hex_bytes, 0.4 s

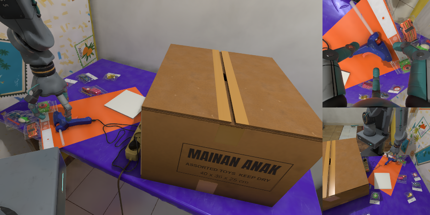R -322 417 483, 0 100 0, -85 0 53, 81, tips 0 -49 146, 42 24 146, -42 24 146. Camera 480, 4 61 79, 100 -7 0

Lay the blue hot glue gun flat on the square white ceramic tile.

7FF7F69A98088087FF6D4800800800800800800800800800
